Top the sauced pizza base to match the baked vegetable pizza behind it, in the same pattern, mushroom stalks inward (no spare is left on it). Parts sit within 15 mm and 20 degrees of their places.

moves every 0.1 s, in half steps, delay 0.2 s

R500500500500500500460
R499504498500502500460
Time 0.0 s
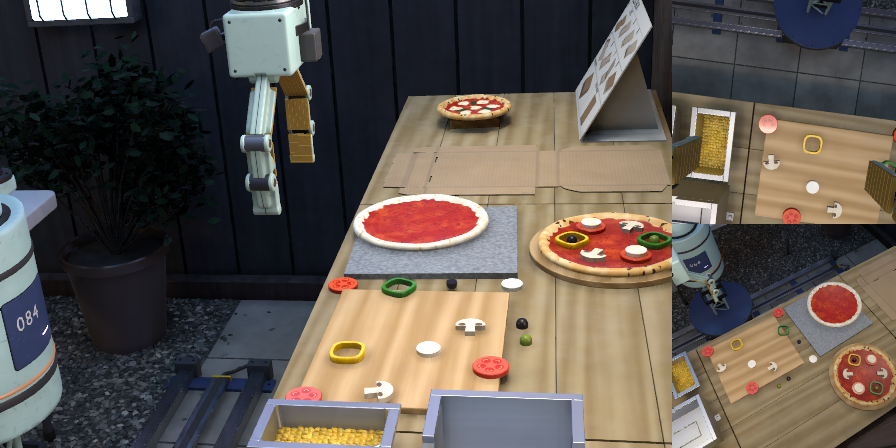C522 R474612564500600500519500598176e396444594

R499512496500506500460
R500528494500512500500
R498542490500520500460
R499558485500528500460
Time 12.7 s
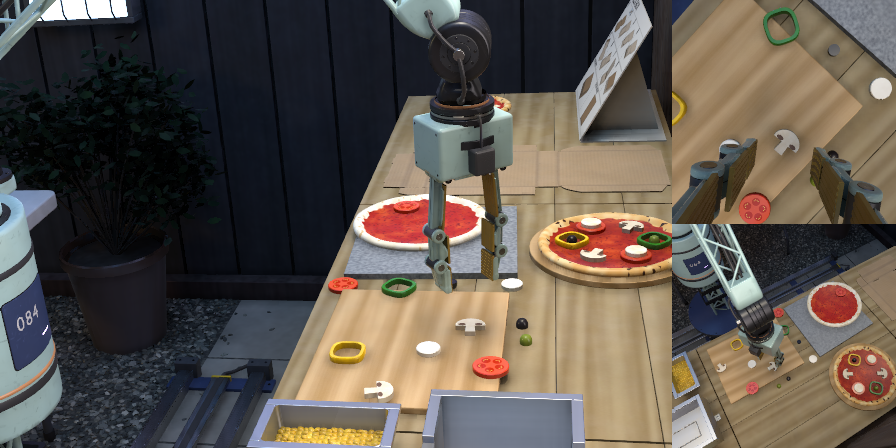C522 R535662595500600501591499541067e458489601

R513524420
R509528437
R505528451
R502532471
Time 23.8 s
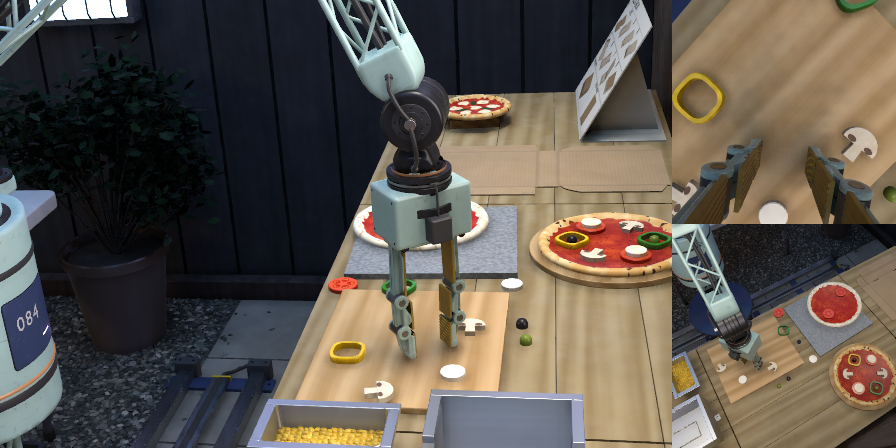C522 R518680581501600500591499541054e460493593

R523484442
R527502441
R524512444
R516520462
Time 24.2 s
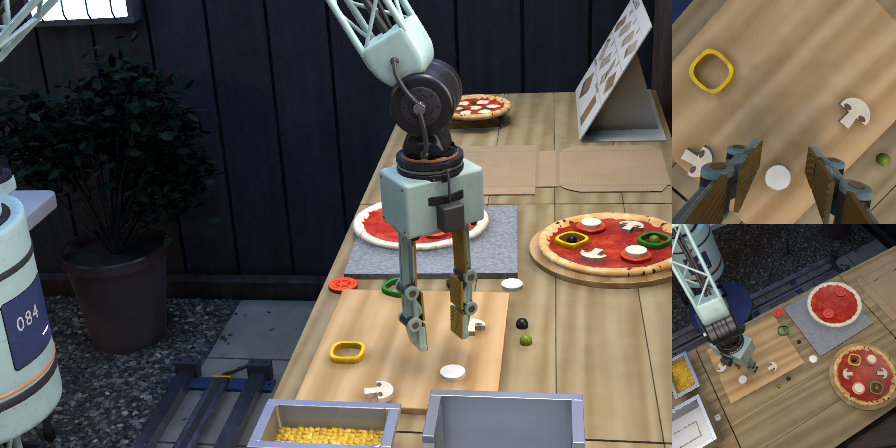C522 R523673571501600500591499541054e457491587

R506520481
R502512493
hold
hold
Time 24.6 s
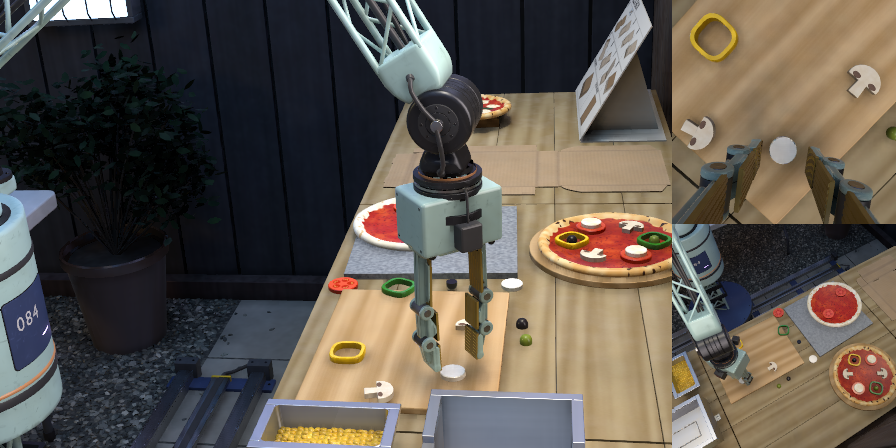C522 R526676563500600501591500541054e460496581

hold
R498506505
R496512508
R496518506
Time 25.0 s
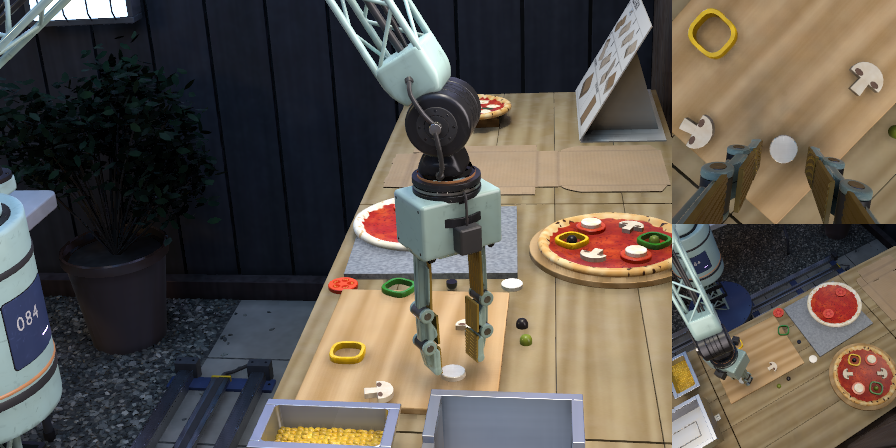C522 R526677562501600500591499541054e460496582

R496520501
R497518499
R500512500
R500506500
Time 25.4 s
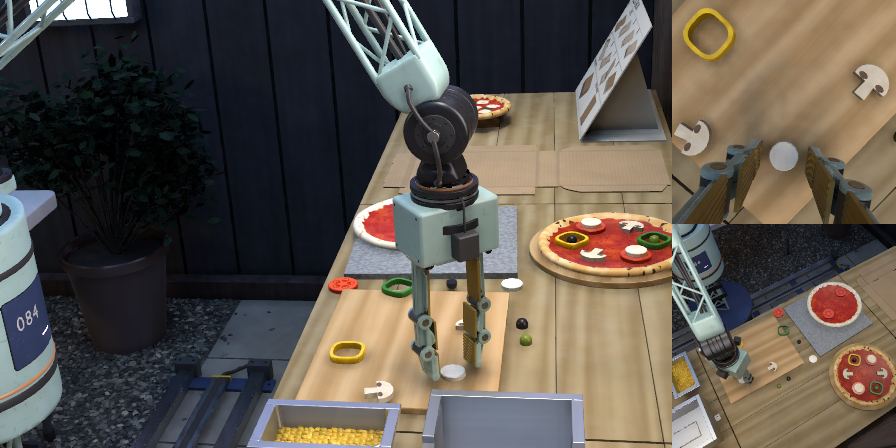C522 R525680564501600500591499541054e461498582

hold
R500500500500500500479
R500500500
hold
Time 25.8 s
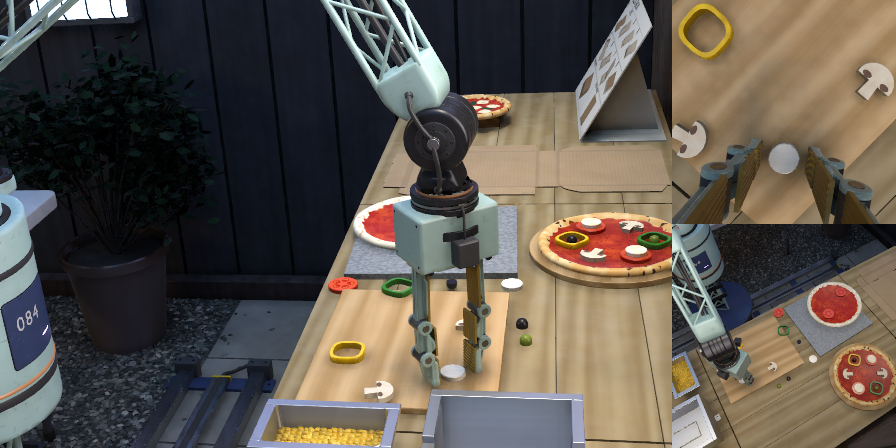C522 R525682563501600500591499541054e462499581

hold
hold
hold
R500500500500500500497
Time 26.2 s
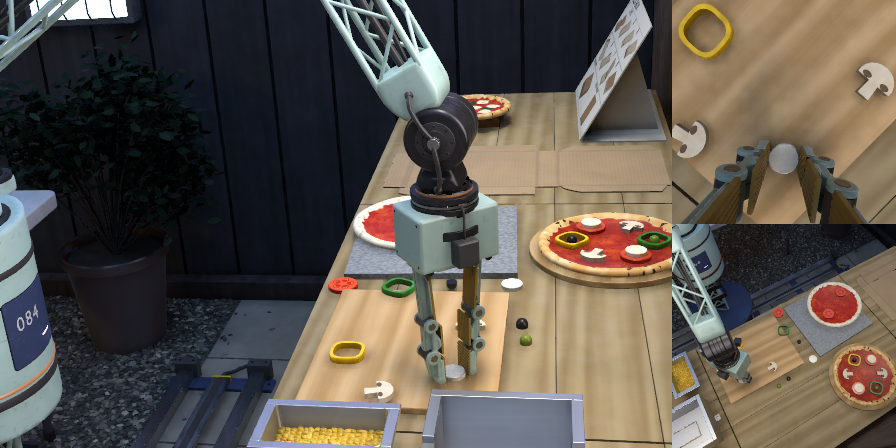C522 R525682563501600500591499541035e462499581

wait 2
R500496500
R501492502
R501480502
R500470504
R499460509
R501458519
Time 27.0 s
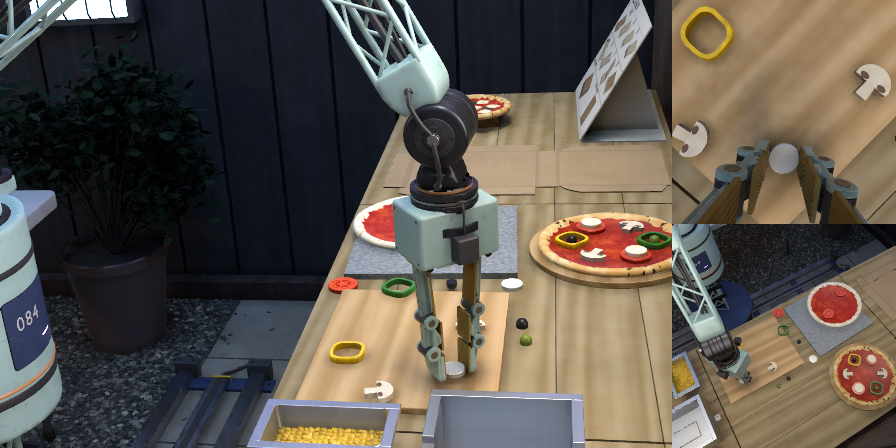C522 R525681564501600500591499541035e461498582

R499458537
R499460556
R498466575
R498474586
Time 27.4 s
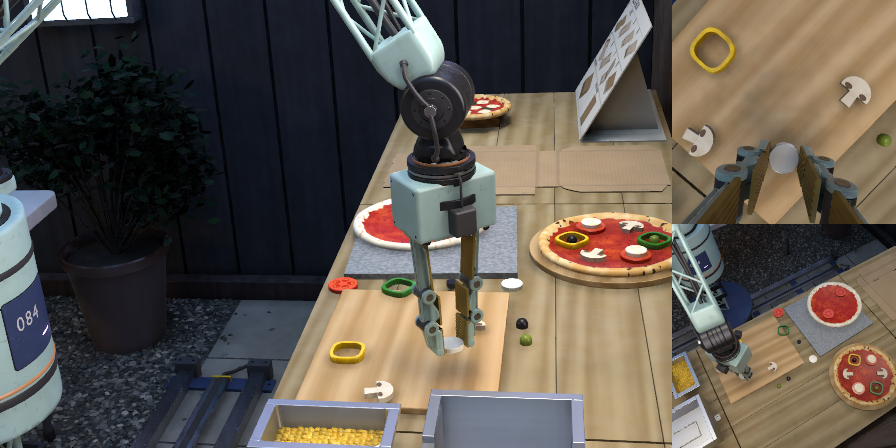C522 R525671568501600500591499541035e457491586

R494480598
R497484606
R496484608
R491484608
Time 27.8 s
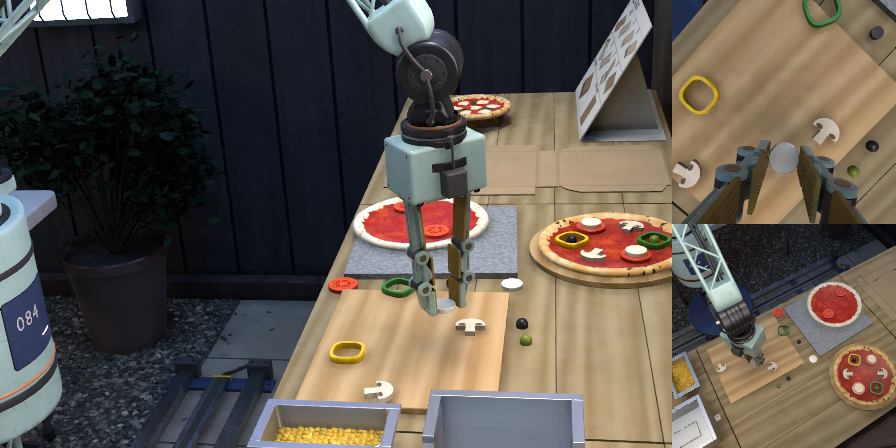C522 R525665586501600499591499541035e455485598

R492486605
R494490605
R494492605
R493494603
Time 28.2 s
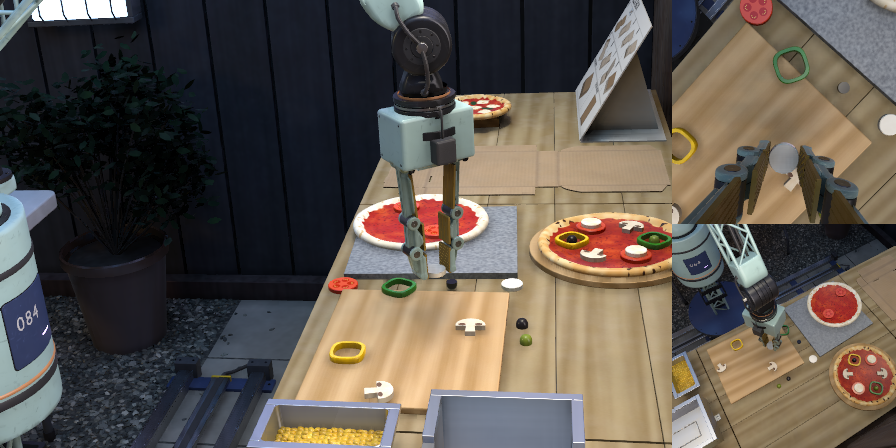C522 R523661609501600499591499541035e453482613

R494494605
R495498606
R494500605
R496502604
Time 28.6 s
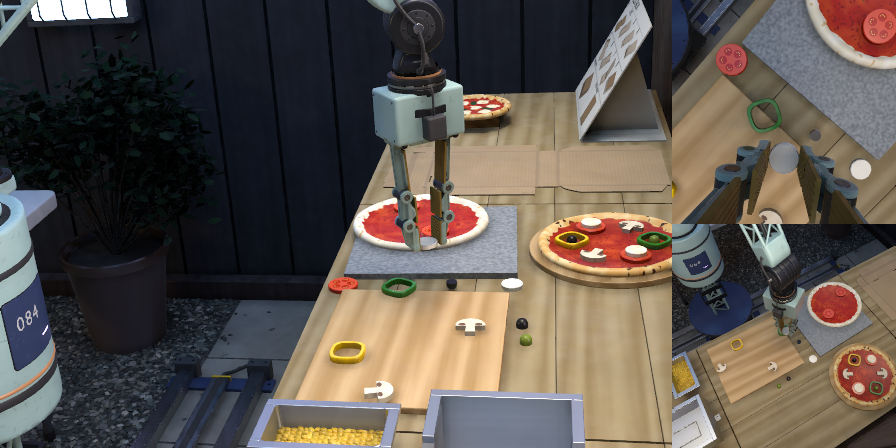C522 R522660632501600499591500541035e452481627

R498502603
R499502605
R498504603
R497506601
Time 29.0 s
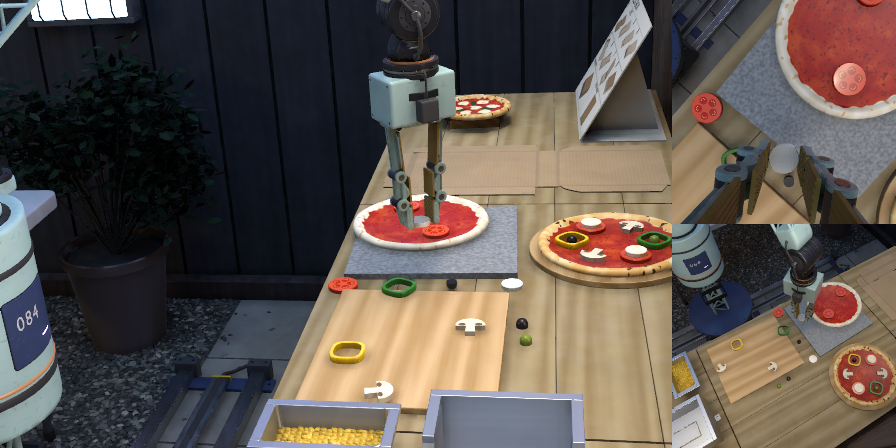C522 R521660654501600499591500541035e451482642

R496506604
R495506606
R495512606
R496516604
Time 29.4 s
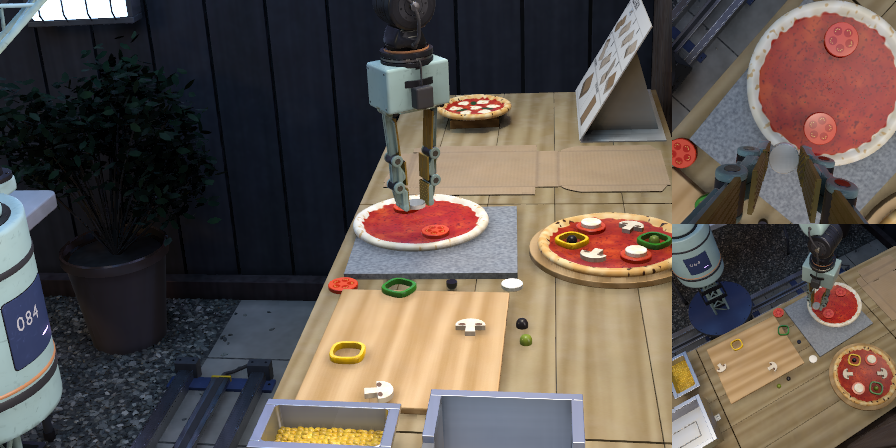C522 R521661677501600499591500541035e450484655

R497516599
R498516592
R498518580
R494520570
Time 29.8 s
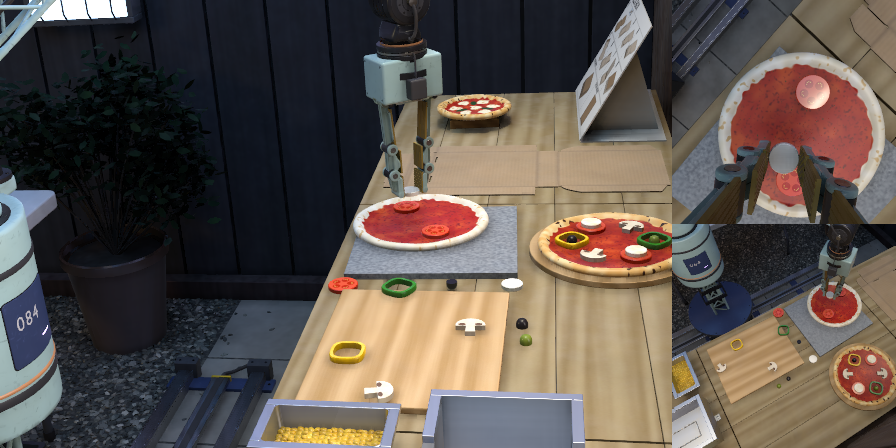C522 R519664699500600499591500541035e449490669

R496526557
R498530546
R500532528
R499530513
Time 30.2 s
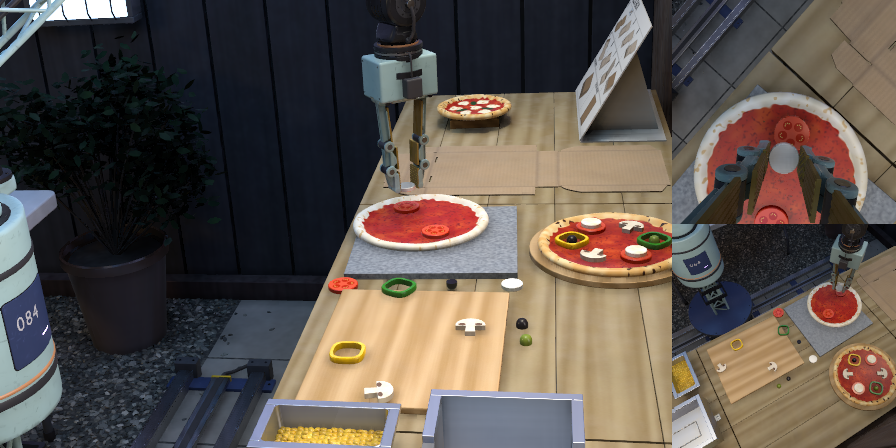C522 R518668715500600499591500541035e449495679

R500522504
R498516501
R498514501
R499514503
